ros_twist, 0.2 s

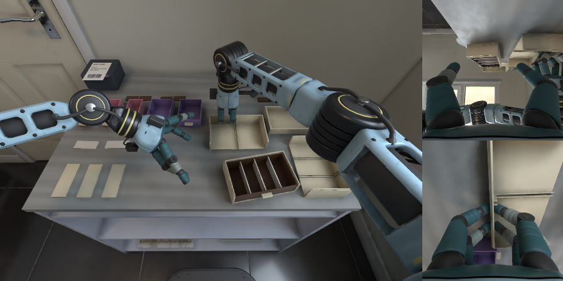R 597 -49 34, 0 0 -100, -100 0 0, 0, tips 18 -8 131, 19 6 130, -19 7 131, -19 -7 131. L 409 55 128, 0 -79 -62, 100 0 0, 93, tips 19 47 131, 19 -62 131, -19 -94 113, -19 94 114. Base. Head 0 53. Camera 129 1 532, 60 0 -80, 0 -100 0

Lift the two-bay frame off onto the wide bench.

right_twist: {linear: {x: -0.001, y: 0.000, z: -0.015}, angular: {x: 0.00, y: 0.00, z: 0.00}}
right_gripper: {position: 0.000}
right_thumb: {thumb_x: 0.000, thumb_y: 0.000, thumb_z: 0.000}
right_index: {index_x: 0.000, index_y: 0.000, index_z: 0.000}
right_middle: {middle_x: 0.000, middle_y: 0.000, middle_z: 0.000}
right_ring: {ring_x: 0.000, ring_y: 0.000, ring_z: 0.000}
left_twist: {linear: {x: 0.000, y: 0.000, z: 0.000}, angular: {x: 0.00, y: 0.00, z: 0.00}}
left_gripper: {position: 0.093}
left_thumb: {thumb_x: 0.000, thumb_y: 0.000, thumb_z: 0.000}
left_index: {index_x: 0.000, index_y: 0.000, index_z: 0.000}
left_middle: {middle_x: 0.000, middle_y: 0.000, middle_z: 0.000}
left_ring: {ring_x: 0.000, ring_y: 0.000, ring_z: 0.000}
cmd_vel: {linear: {x: 0.000, y: 0.000}, angular: {z: 0.00}}
head: {pan: 0.00, tilt: 0.00}
